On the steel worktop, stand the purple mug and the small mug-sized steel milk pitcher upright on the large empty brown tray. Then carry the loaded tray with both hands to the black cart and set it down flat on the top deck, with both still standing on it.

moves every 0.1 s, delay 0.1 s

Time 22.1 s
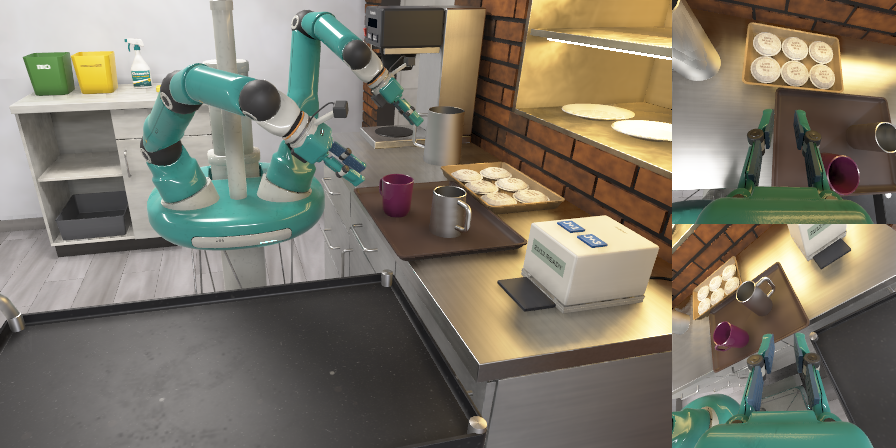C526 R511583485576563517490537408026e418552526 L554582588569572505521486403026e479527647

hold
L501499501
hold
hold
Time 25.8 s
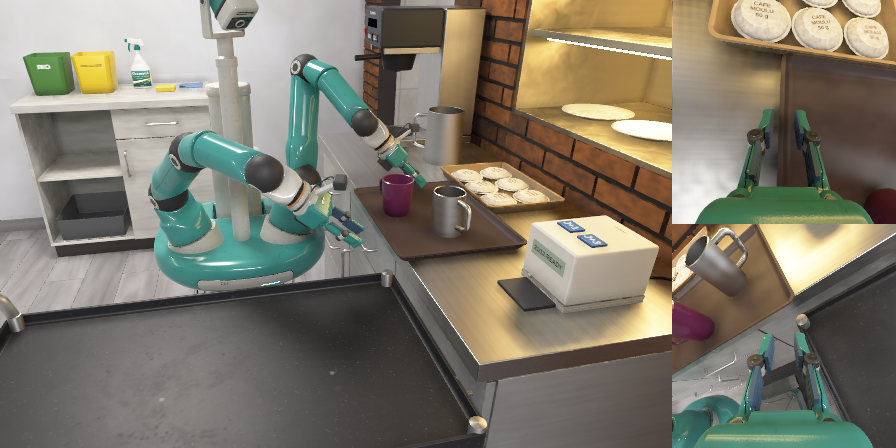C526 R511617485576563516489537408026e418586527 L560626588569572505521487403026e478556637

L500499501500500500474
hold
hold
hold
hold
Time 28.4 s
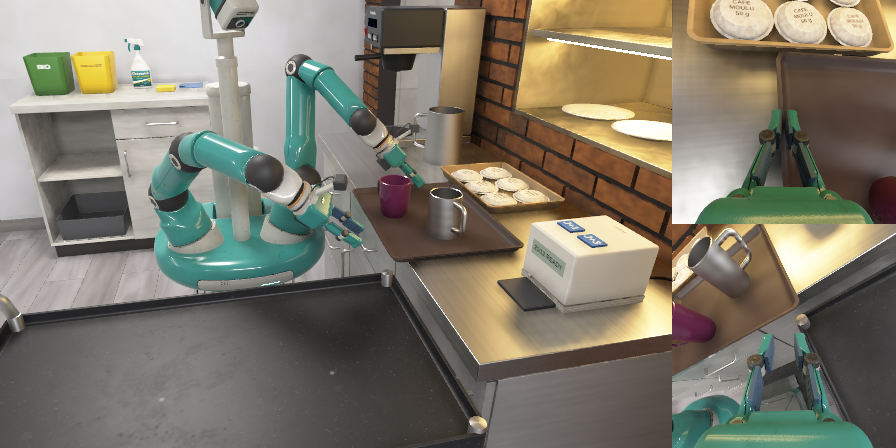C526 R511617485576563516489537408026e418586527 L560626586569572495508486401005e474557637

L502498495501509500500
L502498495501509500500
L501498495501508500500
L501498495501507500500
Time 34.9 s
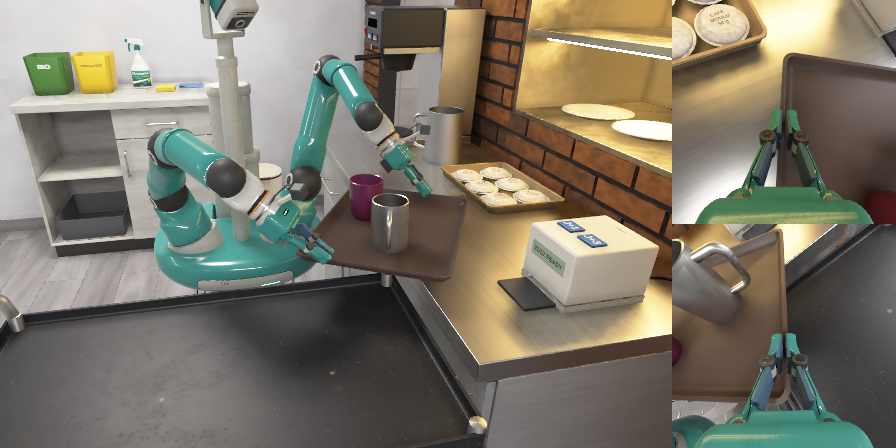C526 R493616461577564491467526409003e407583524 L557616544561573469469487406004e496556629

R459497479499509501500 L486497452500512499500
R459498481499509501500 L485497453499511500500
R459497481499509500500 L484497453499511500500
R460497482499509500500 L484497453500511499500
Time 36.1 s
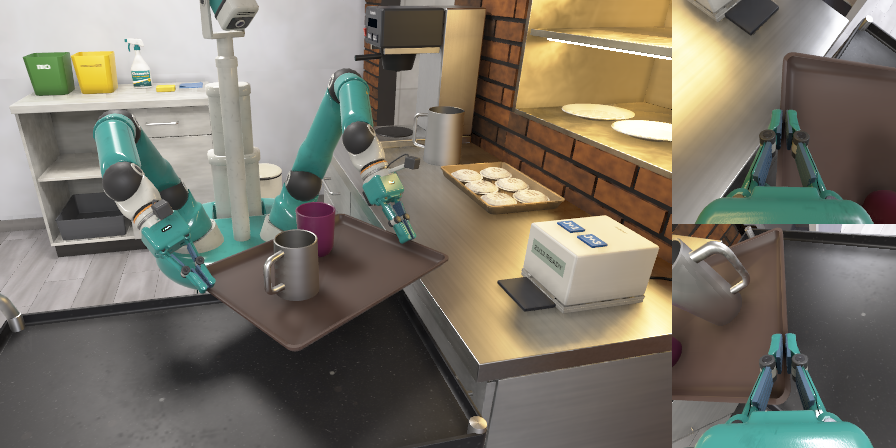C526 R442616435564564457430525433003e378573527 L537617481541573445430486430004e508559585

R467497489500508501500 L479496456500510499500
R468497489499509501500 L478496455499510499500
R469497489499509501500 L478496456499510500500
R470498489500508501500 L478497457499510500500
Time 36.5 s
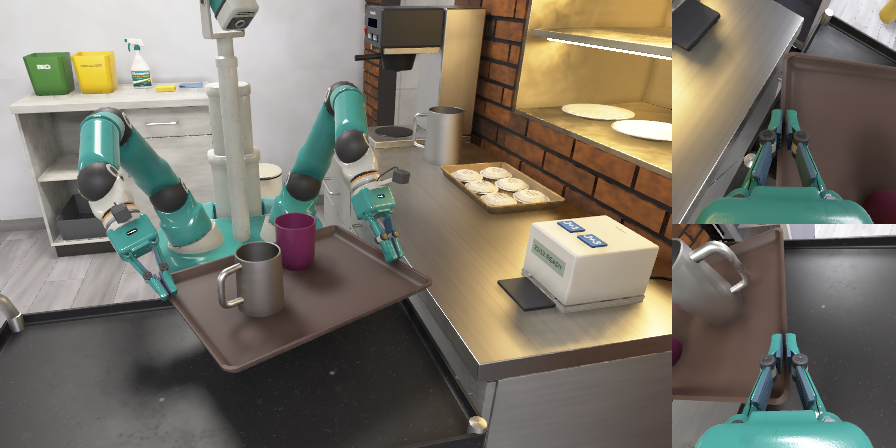C526 R428616430557564448421526444003e373572528 L528617461532573440420487441004e506564569

R471499489500508501500 L477498457499510499500
R473505490499508501500 L478503457499510499500
R474510491499507501500 L478509459498509499500
R477518491500506501500 L479517463498508499500
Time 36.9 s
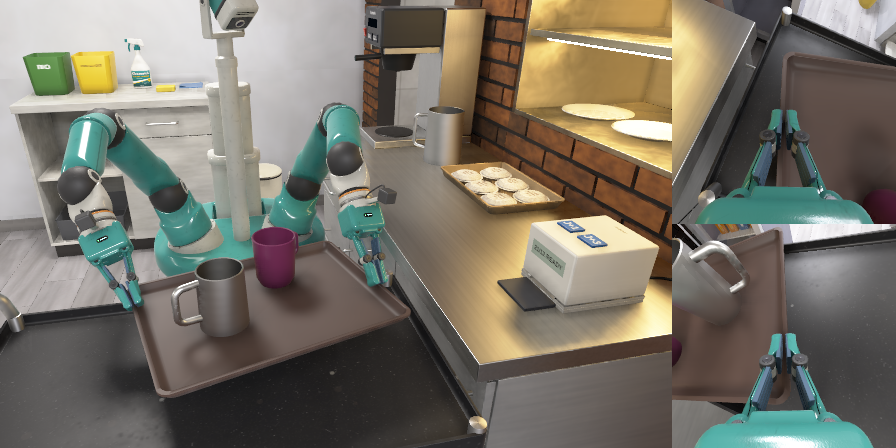C526 R415619424549564441414525456003e369572528 L518619441523573436413486453004e501574553

R480524492500506501500 L481522468499507499500
R485526495500505501500 L486524475499506499500
R490525497500503501500 L489524482499505500500
R494522499 L494520490
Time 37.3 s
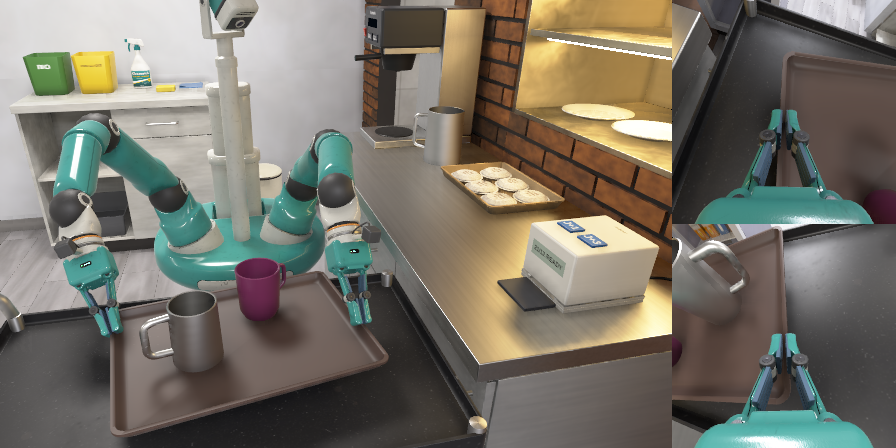C526 R407630420544564437410525464003e366575526 L511630428517573434409487461004e497587539

R497518500499500500500 L496516496
R500512501 L498510500499501499500
R501507502500499501500 L499506502
R501502502 L500502502
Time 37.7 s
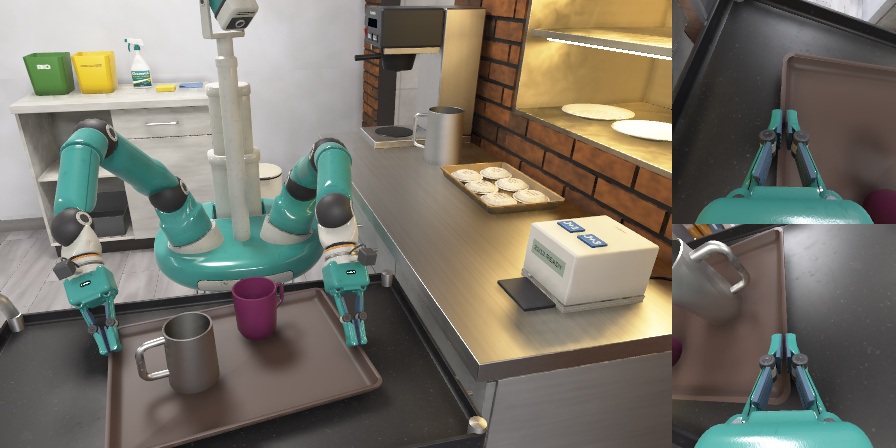C526 R405638420543564436410526465004e365577524 L510638425516572433408486463004e497591536

hold
hold
R501498501499499501514 L500500501500500500514
R501498501499499501510 L500500501500500500511
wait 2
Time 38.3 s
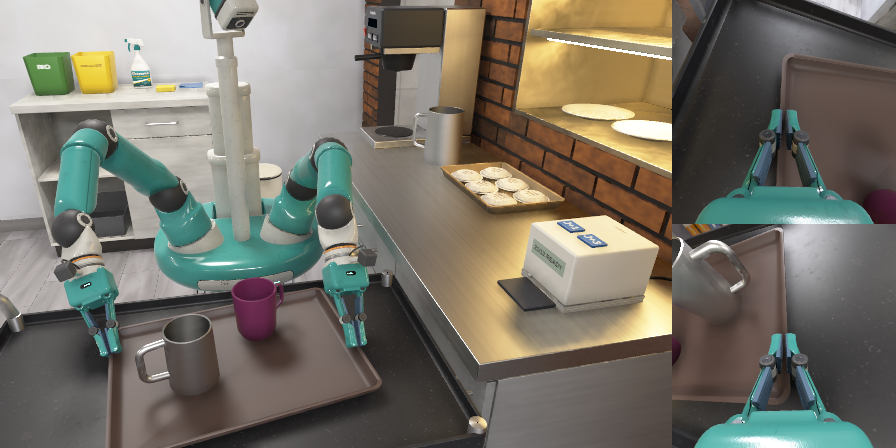C526 R405639420543564437410526465004e365578524 L510638425516572433408486463008e497591536

hold
L502498502
hold
hold
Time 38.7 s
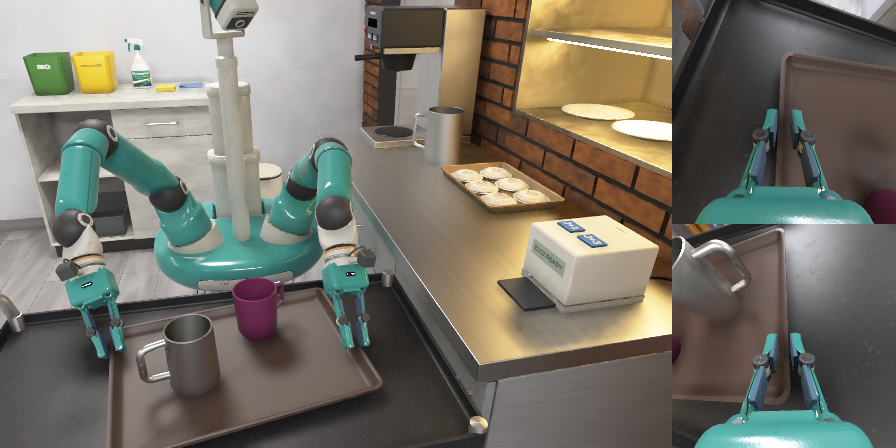C526 R406638420543564436410525465016e366578524 L510638426516572433408486463017e497591537

hold
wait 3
R498494502 L500494503
R496487505 L499487506
R493478510 L498478512500500499500
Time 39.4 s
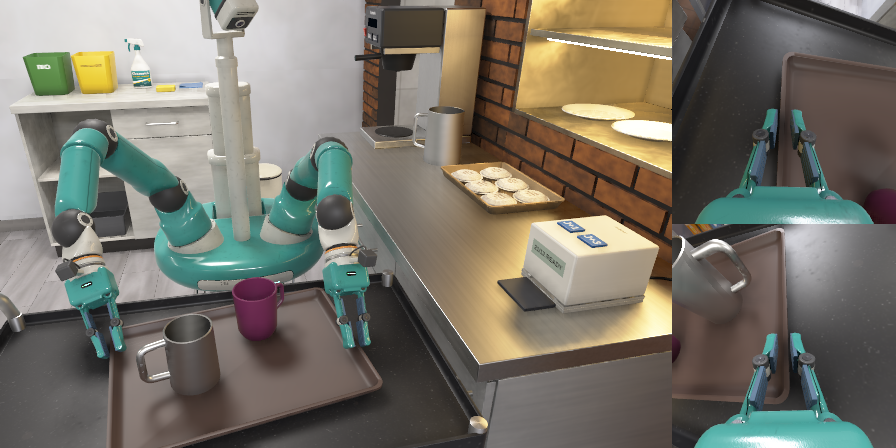C526 R405638420543564436410525464016e365577524 L510638426516572433408486463017e497591537

R490470515 L498469517500499499500
R491465521500499500540 L496463522500499500540
R496463526500499500540 L495462526500499500540
R500466527500500500540 L496466526501500500540
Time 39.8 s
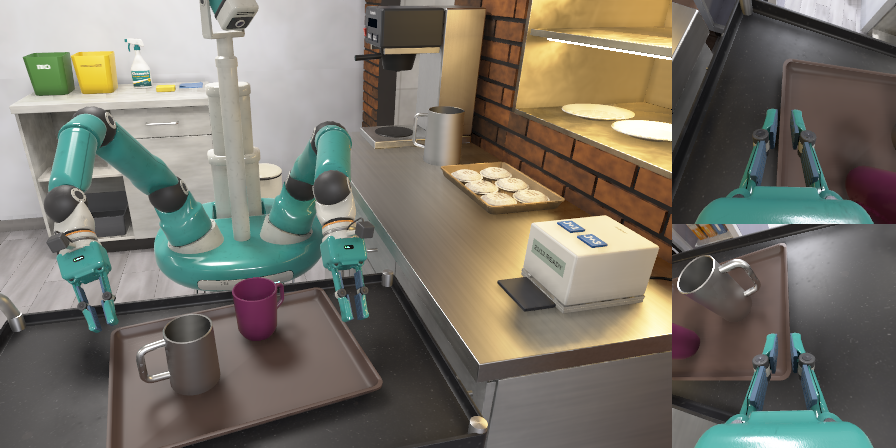C526 R402626426543564436410525464016e363571532 L509626433517572433408487463017e497581544

R501471523500501500540 L496472523501501500540
R501479517500501500540 L497479517500501501540
R500485511500500500540 L498485511500501501540
R500491507500500500540 L499490507500501500540
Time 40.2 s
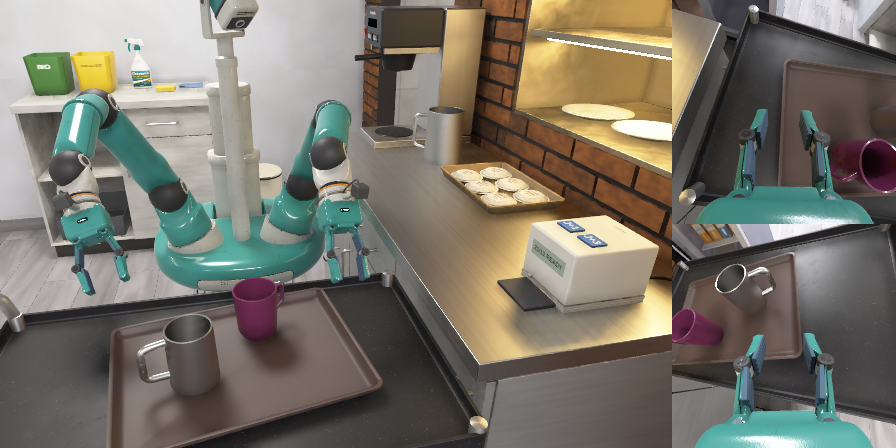C526 R402614436543564436410525465056e361564543 L507614442516572433408487463048e498572554

R500495503 L499495503500500500534
hold
hold
hold
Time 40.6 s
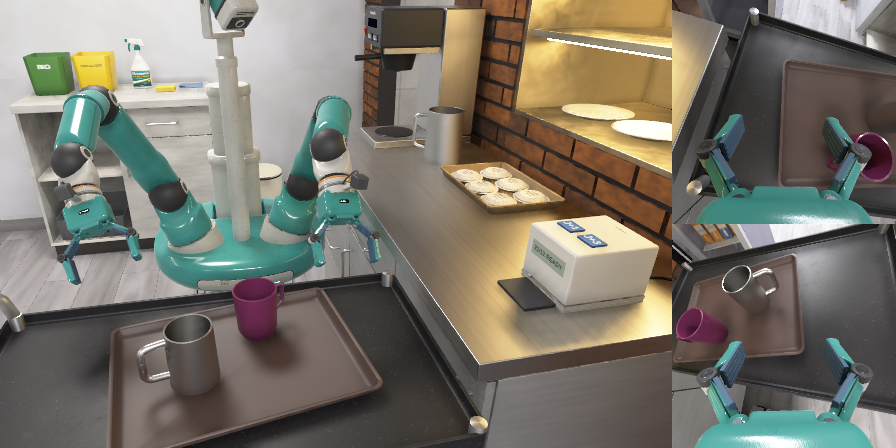C526 R402612438542564436410525465096e361563545 L507612444516572433408486464096e498571555

hold
hold
hold
hold
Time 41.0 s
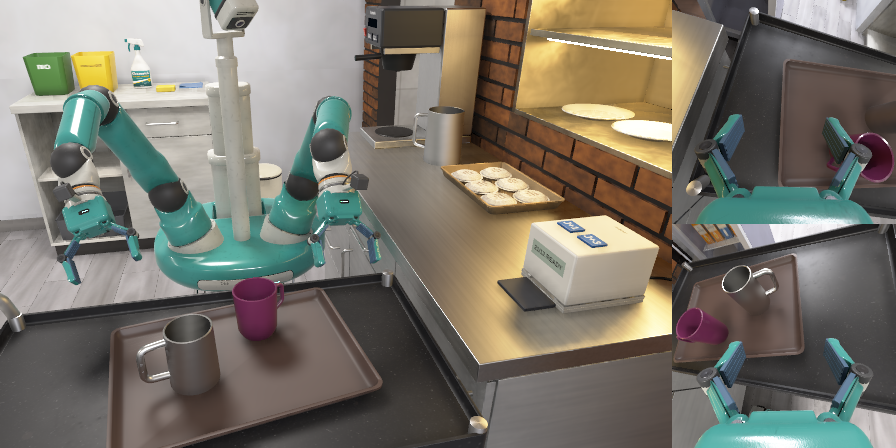C526 R402612438543564436410525465096e361563544 L507612444516572433408486463096e498571555

hold
hold
hold
hold
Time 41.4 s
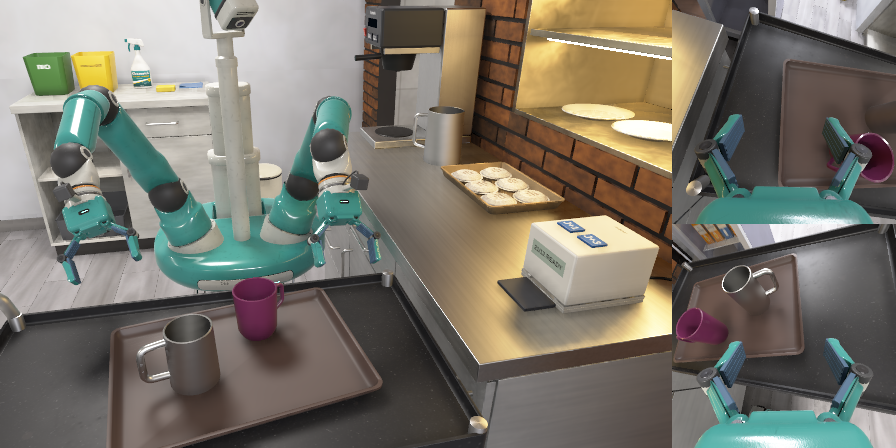C526 R402612438543564436410525465096e361563544 L507612444516572433408486463096e498571555

done
